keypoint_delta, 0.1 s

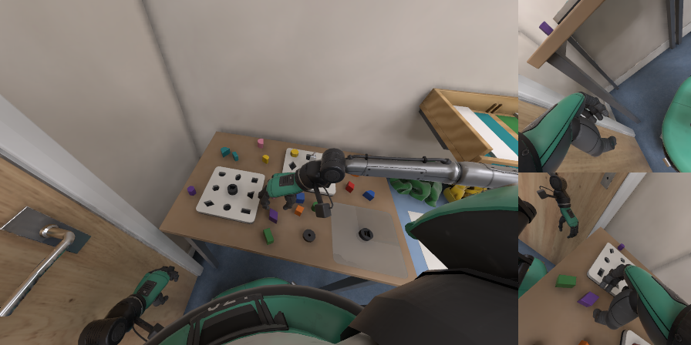R 63 478 255, 1 100 1, -99 0 17, 40, tips 15 19 124, 24 74 125, 6 75 125, -10 40 65, -22 39 59. L -289 708 62, -1 100 0, -21 -1 -98, 40, tips 15 -19 125, 21 -74 125, 4 -74 125, -12 -75 122, -27 -77 109. Base. Camera 1352, 2 78 63, 100 -2 0

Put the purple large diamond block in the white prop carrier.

R497510494501499501500499497t500500500i500500500m500500500r500500501l500500499 L500500500t501500499i500500500m500499500r500500500l500500500 B500500500
